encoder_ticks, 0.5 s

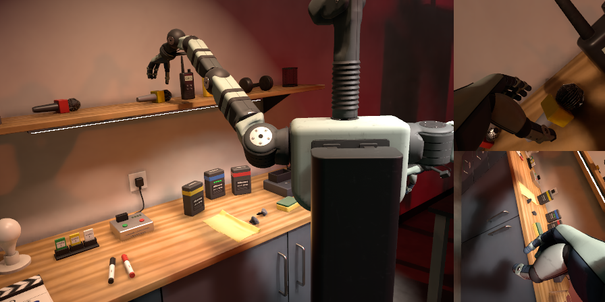R joints 97 80 73 115 42 -25 -136, 409 -253 1018, 18 12 -98, 8 99 14, 13, tips 13 22 105, 13 57 105, 5 37 62, -8 34 55. L joints 137 28 -28 14 30 -63 -14, 521 652 1450, 14 21 -97, -52 -81 -26, 72, tips 13 3 104, 18 -82 105, 3 -81 106, -11 -82 103. Torso joints 845. Camera -874 138 1514, 95 18 -25, 17 -98 -6
3149,2961,2875,3354,2531,1765,495,13,13,22,105,13,57,105,5,37,62,-8,34,55,3603,2368,1725,2203,2386,1334,1887,72,13,3,104,18,-82,105,3,-81,106,-11,-82,103,845

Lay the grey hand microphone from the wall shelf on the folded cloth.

3149,2961,2874,3354,2530,1765,495,13,13,21,105,13,57,105,5,37,62,-8,34,56,3633,2376,1816,2319,2460,1471,1819,72,13,3,104,18,-82,105,3,-82,106,-11,-83,102,845
